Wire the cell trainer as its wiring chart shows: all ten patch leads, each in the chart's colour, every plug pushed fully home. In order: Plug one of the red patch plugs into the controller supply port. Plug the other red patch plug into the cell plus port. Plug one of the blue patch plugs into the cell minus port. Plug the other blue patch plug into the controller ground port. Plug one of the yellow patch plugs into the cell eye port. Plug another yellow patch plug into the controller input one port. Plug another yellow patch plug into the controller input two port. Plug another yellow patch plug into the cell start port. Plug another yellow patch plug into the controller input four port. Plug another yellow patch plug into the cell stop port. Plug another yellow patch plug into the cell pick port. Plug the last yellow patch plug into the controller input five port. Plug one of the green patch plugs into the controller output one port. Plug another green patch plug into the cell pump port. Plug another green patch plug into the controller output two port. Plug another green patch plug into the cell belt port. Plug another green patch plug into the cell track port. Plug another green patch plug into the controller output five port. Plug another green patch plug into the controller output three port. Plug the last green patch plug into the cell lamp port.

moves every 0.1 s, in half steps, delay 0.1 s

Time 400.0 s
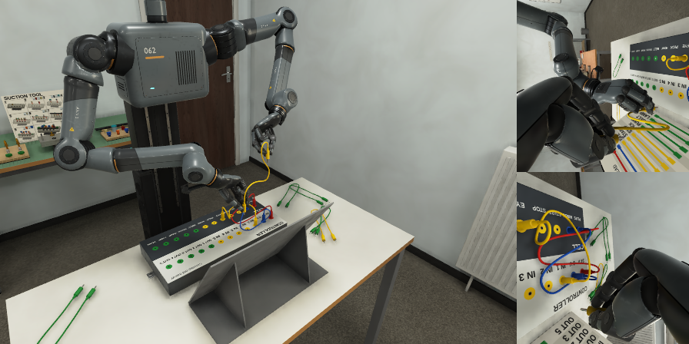C528 R489646469558577474537504593005t517532624i524552625m506555625r487541559e367596456 L510609496518567428597499524001t517464623i524450623m506443625r486458557e524510593

R504524524 L510542556502494501500
R505524522500498500500 L510542553502494501500
R505526519 L508542552500496500500
R503530514 L505542553500496500500
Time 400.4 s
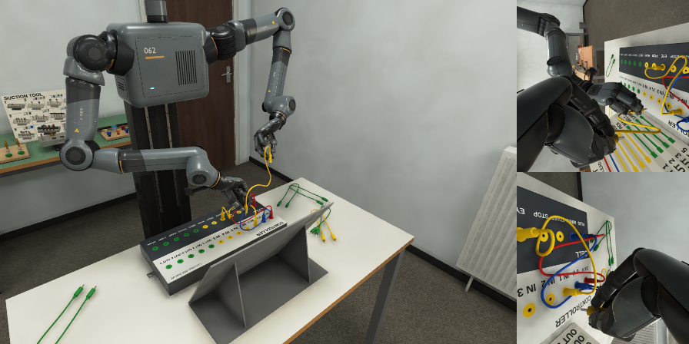C528 R490651475558577475536504593005t517532624i524552625m506555625r487541559e369598459 L512618508521568429596499528001t517464623i524450623m506443625r486458557e522511596

R503530511 L504536547501494498500e498508508
R502532508 L502530539
R501534506 L500522531502498501500
R501534503 L502514520500498500500
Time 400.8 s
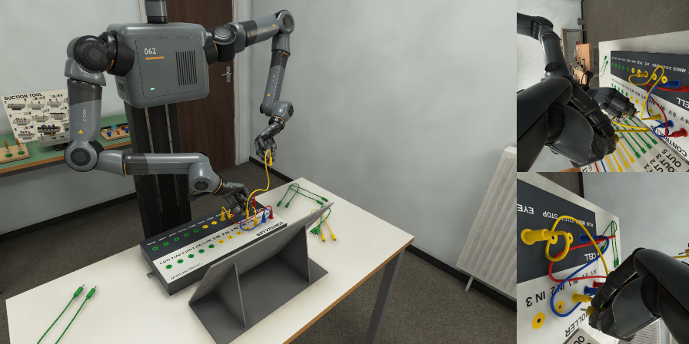C528 R491658477558577475536504593005t517532624i524552625m506555625r487541559e371599461 L513625518523568430595499530001t517464623i524450623m506443625r486458557e521512597

R500530500 L501510510
R500526500
R500520500
R500512500
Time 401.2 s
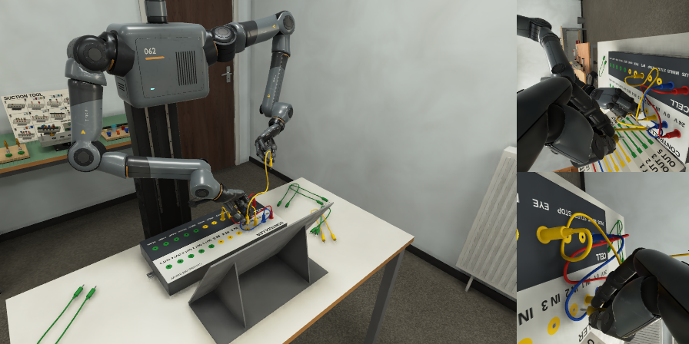C528 R491664477558577475536504593005t517532624i524552625m506555625r487541559e373599461 L513627520524568430595498531001t517464623i524450623m506443625r486458557e522513597

R498506499
hold
R498500499500498500500
hold
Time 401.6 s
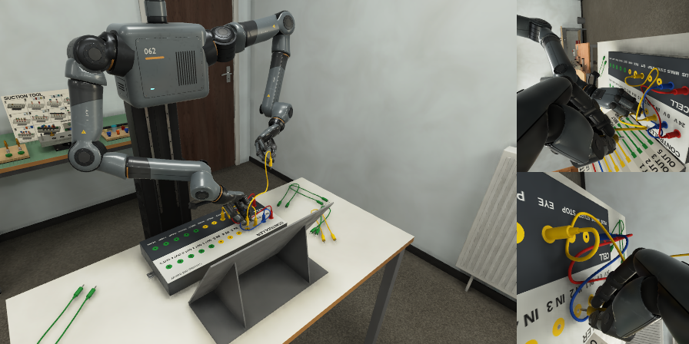C528 R491666477558577475536504593005t517532624i524552625m506555625r487541559e373599461 L513627520524568430595498531001t517464623i524450623m506443625r486458557e522513597

hold
hold
hold
hold
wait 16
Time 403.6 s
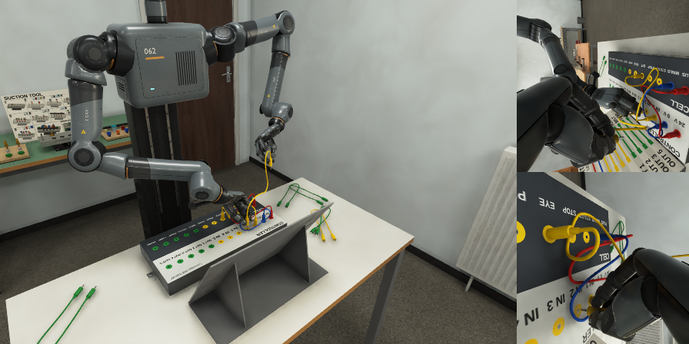C528 R491666477558577475535504594004t517532624i524552624m506555625r487541559e373599461 L513627520524568430595498531001t517464623i524450623m506443625r486458557e522513597

hold
hold
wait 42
R501500498503500499500
R502500497
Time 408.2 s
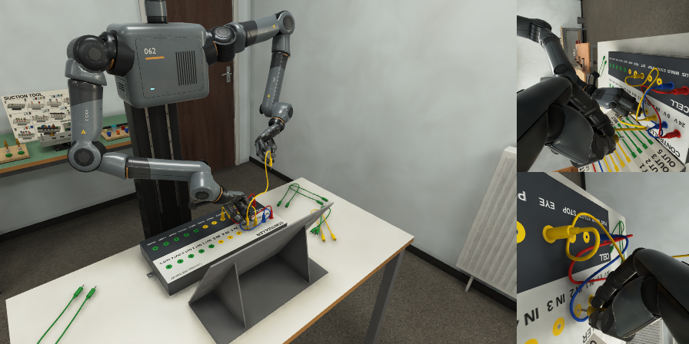C528 R491666477558577475535504594004t517532624i524551624m506555625r487541559e373599461 L513627520524568430595498531001t517464623i524450623m506443625r486458557e522513597

R503500495503502502500
R503500495
hold
hold
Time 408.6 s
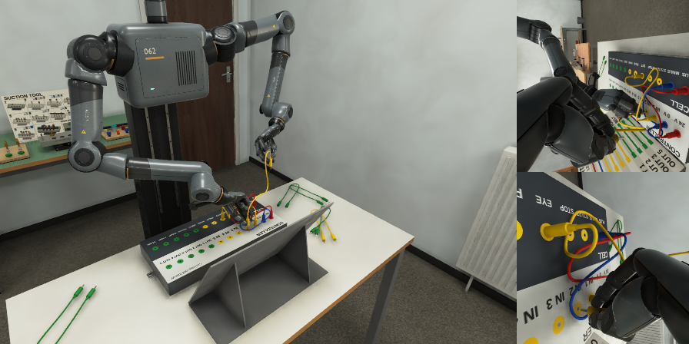C528 R491666476558578476536502593004t517532624i524551624m506555625r487541559e374599460 L513627520524568430595498531001t517464623i524450623m506443625r486458557e522513597

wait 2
R497502501
R496502502
R496502502
R499502502
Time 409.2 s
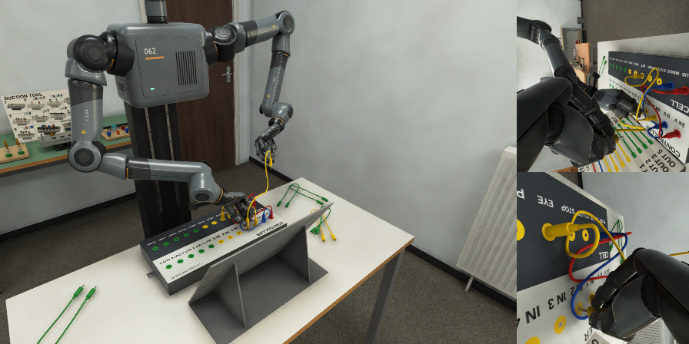C528 R491666476558578476536502593004t517532624i524551624m506555625r487541559e374599460 L513627520524568430595498531001t517464623i524450623m506443625r486458557e522513597

hold
R500502500
R500504500
R500504500
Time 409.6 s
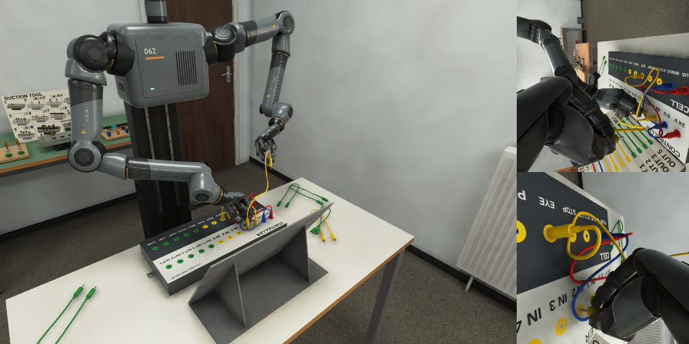C528 R491666476558578476536502593004t517532624i524551624m506555625r487541559e374599460 L513627520524568430595498531001t517464623i524450623m506443625r486458557e522513597

R500504500
R499504502
hold
R498502499
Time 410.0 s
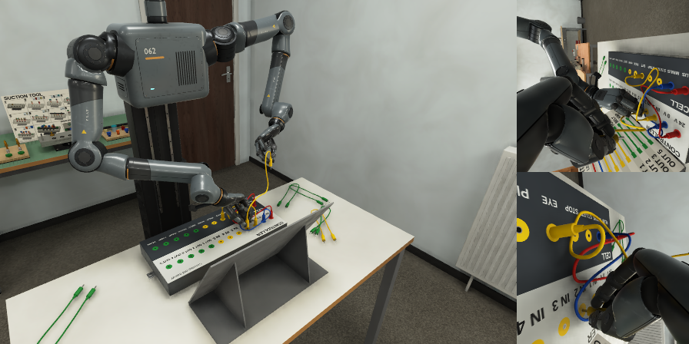C528 R491667476558578476536502593004t517532624i524551624m506555625r487541558e374599460 L513627520524568430595498531001t517464623i524450623m506443625r486458557e522513597

hold
R500502500
Rt501510498i500497499m500494498r500501500
Rt501515495i500494497m500492496
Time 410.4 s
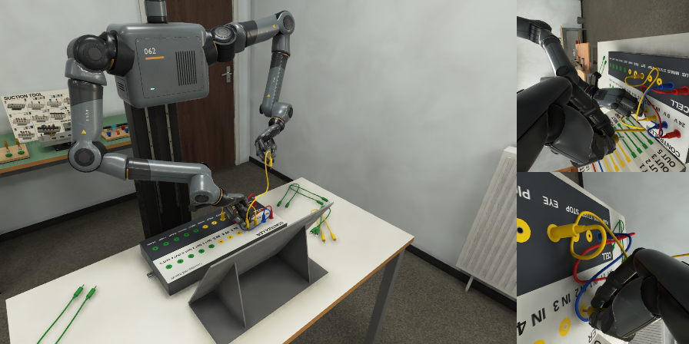C528 R491668476558578476536502593004t517532624i524551624m506555625r487541558e374599460 L513627520524568430595498531001t517464623i524450623m506443625r486458557e522513597

Rt502523492i499490496m500488494
Rt503526490i499489495m500486493r500500499
Rt503526490
R501504498i499490495r500501498
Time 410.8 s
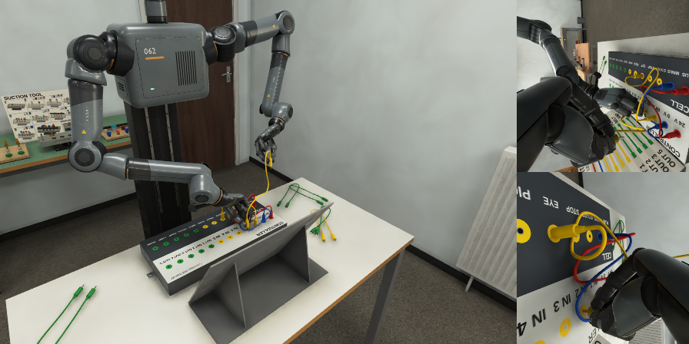C528 R491668477558578476536502593001t517534623i524548623m506555625r487542558e374599460 L513627520524568430595498531001t517464623i524450623m506443625r486458557e522513597

R501506498t503526489m500485492
R501508498
R501510498
R501508498
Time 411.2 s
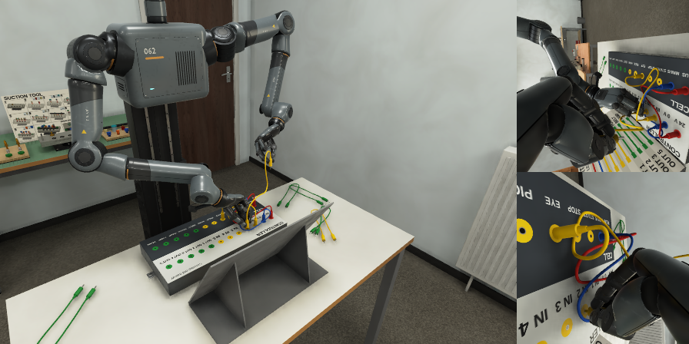C528 R491668476558578476536502593000t517535623i524549623m506555626r486543556e375599460 L513627520524568430595498531001t517464623i524450623m506443625r486458557e522513597

R500510500
R501512498
R501514498
R501514498
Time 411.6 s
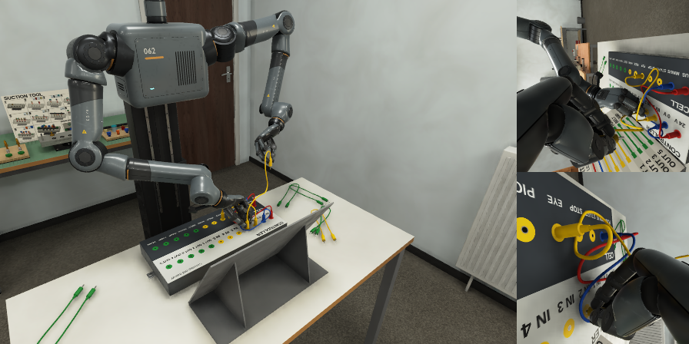C528 R491669476558578476536502593000t517535623i524549623m506555626r486543556e375599460 L513627520524568430595498531001t517464623i524450623m506443625r486458557e522513597

R501516498
R500516500
R500514500
hold
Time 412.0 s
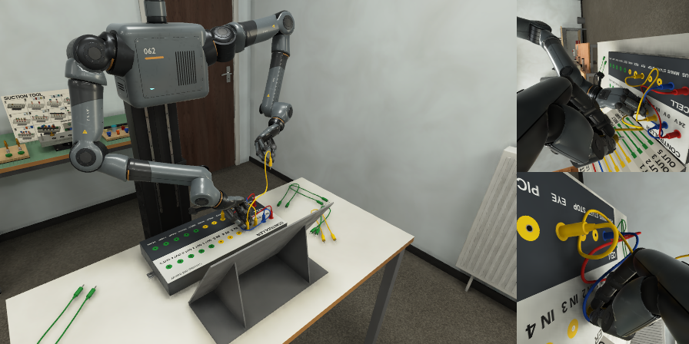C528 R491670476558578476536502593000t517535623i524549623m506555626r486543556e375599460 L513627520524568430595498531001t517464623i524450623m506443625r486458557e522513596

hold
L503500499
R501510498
R501508498
R500506500
hold
R500504500t503525490i499489496
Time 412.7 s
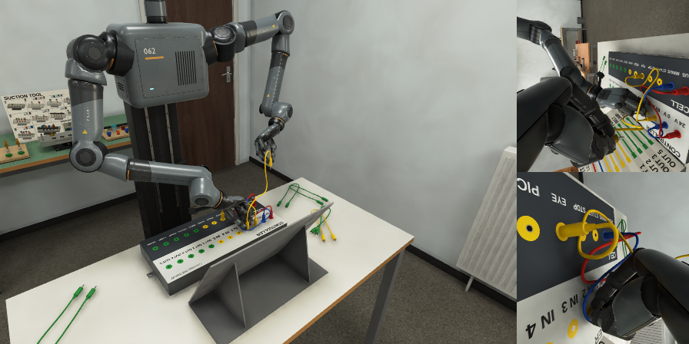C528 R491670476558578476536502593000t517535623i524549623m506555626r486543556e375599460 L513627520524568430595498531001t517464623i524450623m506443625r486458557e522513597

Rt502518493i500496498m500491494r500499502
Rt500503499i501509501m500503498r500497506
Rt500493500i501516501m500512499r500499507
Rt500491500i501515501m500512499r500498508
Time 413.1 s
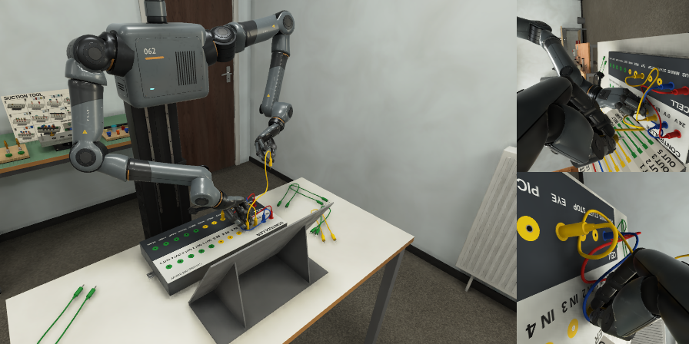C528 R491670476558578476536502593002t517535623i524550623m506556625r487542559e375599460 L513627520524568430595498531001t517464623i524450623m506443625r486458557e522513597

Rt500490501i501514501r500499506
Rt500495501i501512501m500503500r500499503
Rt500499500i501511501
Ri501509501
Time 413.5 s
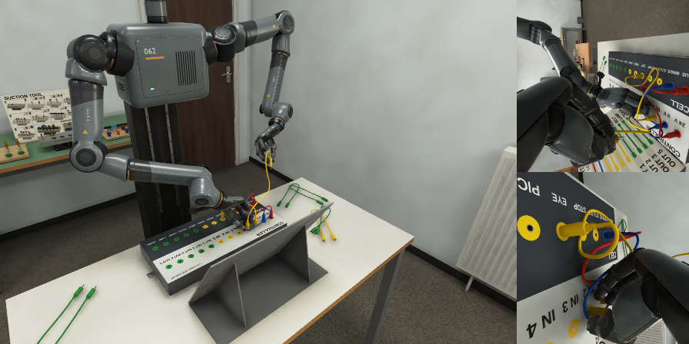C528 R491670476558578476536502593024t517525624i525564624m506568624r487540567e375599460 L513627520524568430595498531001t517464623i524450623m506443625r486458557e522513597

Rm500499500
Rt500501500
Rr500501500
hold
R499502502i500504501
R487492506
R475482510i500502501
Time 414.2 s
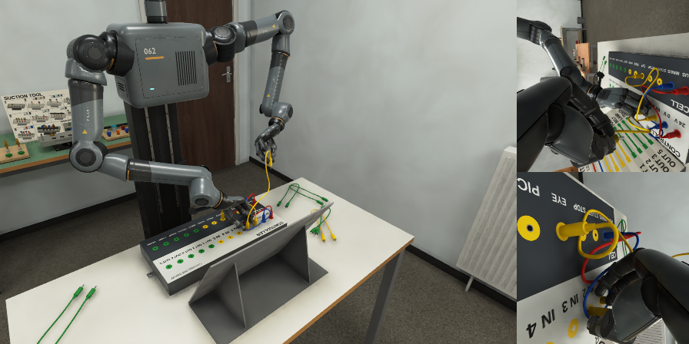C528 R491670476558578477536501593025t517527623i526569624m506567624r487541567e375599459 L513627520524568430595498531001t517464623i524450623m506443625r486458557e522513597

R468466513i500498500
R466452514i500496500r500499500
R470444514i500496499
R476440513i500497500e462496512
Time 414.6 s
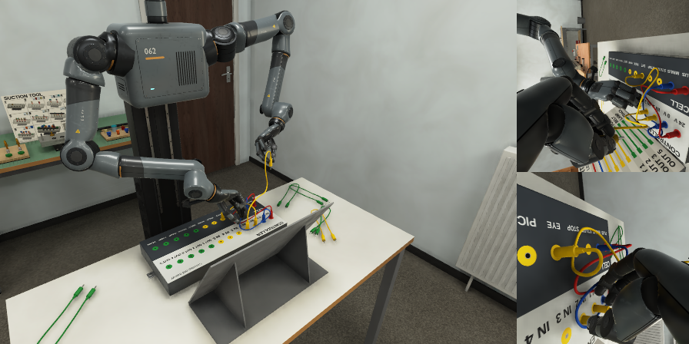C528 R484663479558578477536502593025t517527623i526570625m506567624r487541567e367598461 L513627520524568430595499531001t517464623i524450623m506443625r486458557e522513597

R481440507501500498500
R486440501 L499502502
R484442488499498494500 L492506505500498500500
R481444474496496491500e466480479 L486512508502496501500
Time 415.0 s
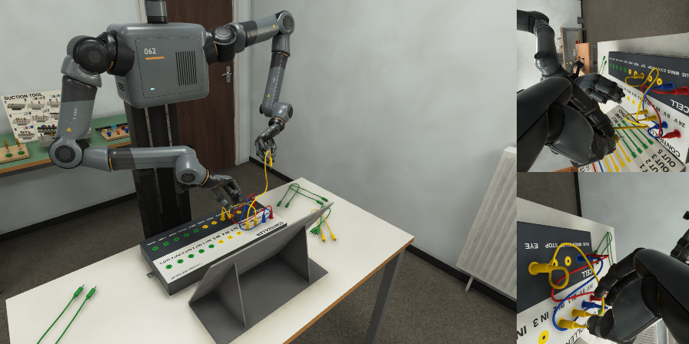C528 R480650481558578477536501593024t517527623i525567625m506567624r487540567e359597462 L513627520524568430595498531001t517464623i524450623m506443625r486458557e522513597

R477450465496496491500 L478516510502494501500
R477454460496496491500 L472520511502492501500
R477458453496496491500 L471522513502492501500e506516499
R475464452497496489500 L471522508502492501500
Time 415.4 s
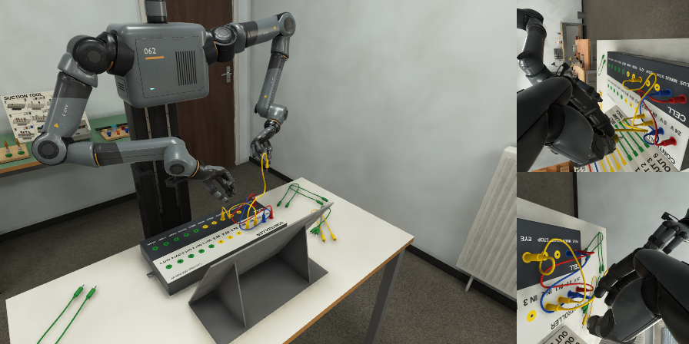C528 R475638474564573476533501594024t517527623i525567625m506567624r487540567e352591456 L509630522526568432594499535001t517464623i524450623m506443625r486458557e523514596

R475472449497496489500 L470522507502492501500
R472482446496496491500 L469520504499492502500
R468492445497488493500e478440440 L470522503501492503500
R466500444499480497500 L471522498502492501500
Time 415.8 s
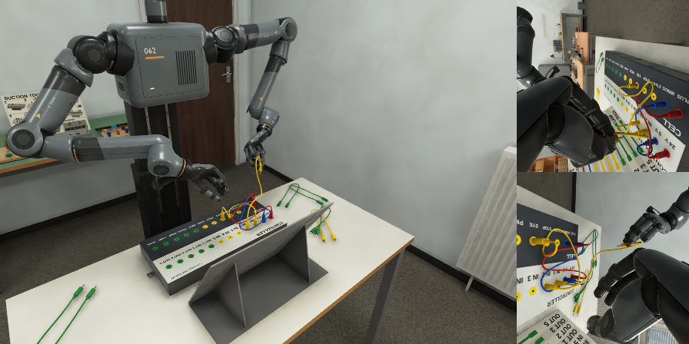C528 R470632463570567477530501595024t517527623i525567625m506567624r487540567e345581445 L502635524530569434591500541001t517464623i524450623m506443625r486458557e525518594

R467502442500478500500e498434438 L472522492502490501500
R467506442502480501500 L472522488502490501500
R468508452502482501500 L473520483502490501500
R473506460500484500500 L470518484502488501500
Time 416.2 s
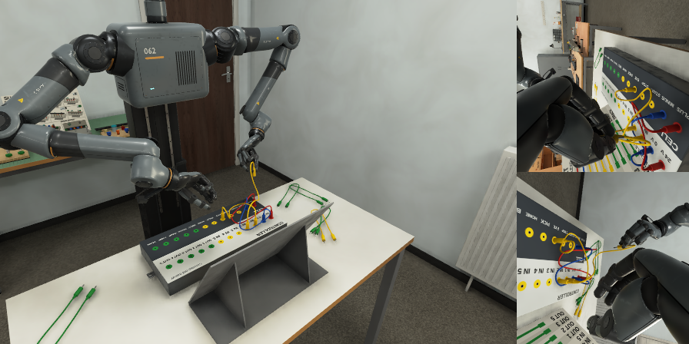C528 R462632451574566487516501599024t517527623i525567625m506567624r487540567e343568433 L496640523534570437588501547001t517464623i524450623m506443625r486458557e528525591

R478506470500488500500 L469516481502490501500
R485506479500492500500 L470514479500490500500
R491506488 L471512478500490500500
L472512476500490500500
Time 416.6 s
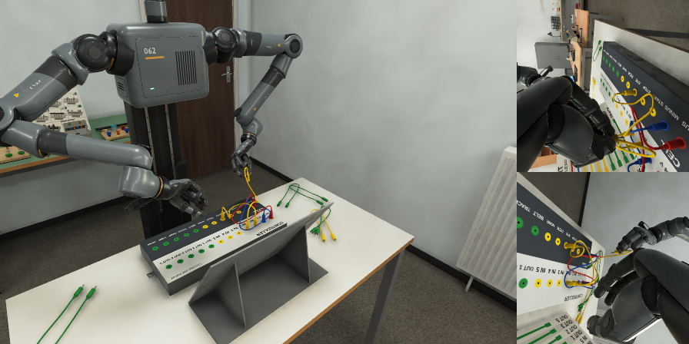C528 R457633444575566494507501600024t517527623i525567625m506567624r487540567e342565432 L490644519538570440584501554001t517464623i524450623m506443625r486458557e531533587

R500500500 L472512476500490500500
L472514476500490500500
L472516476502490501500
L474518474502490501500
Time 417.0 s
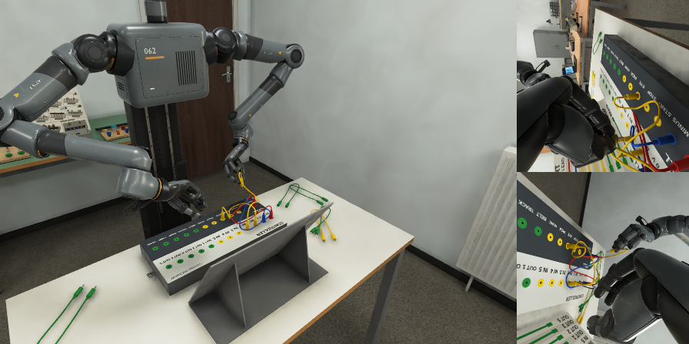C528 R457634443575566494507501600024t517527623i525567625m506567624r487540567e342565432 L484647513543570443579501561001t517464623i524450623m506443625r486458557e532542581

L477522476500492500500
L483526478500494500500
L491528480500496500500
L494530480
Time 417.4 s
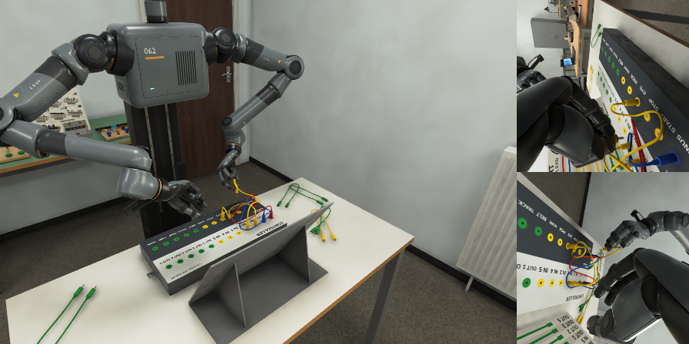C528 R457634443575566494507501600024t517527623i525567625m506567624r487540567e342565432 L479652508546570446575501566001t517464623i524451623m506443625r486458557e532552575

L497534482
L501536487
L505536489
L508534491
